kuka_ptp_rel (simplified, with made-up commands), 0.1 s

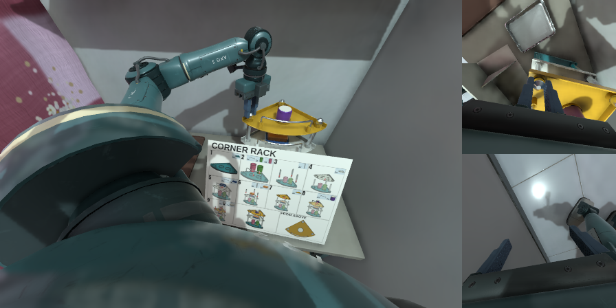R joints -13 24 -42 30 -125 8 -40, 32 -377 443, 1 -3 -100, -53 85 -3, 110. L joints 82 71 -68 97 -91 104 -65, 441 409 1089, 0 0 -100, 100 -1 0, 20. Torso joints 459. Base. Head 52 46. Camera 78 63 1388, 43 55 -72, 78 -62 0

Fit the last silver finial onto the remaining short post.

R: PTP_REL {A1 -0.17, A2 0.00, A3 0.48, A4 0.28, A5 -0.85, A6 0.21, A7 0.44}
L: PTP_REL {A1 -0.42, A2 0.04, A3 -0.16, A4 -0.14, A5 -0.19, A6 -0.52, A7 -0.21}
L: GRIP(0.0)
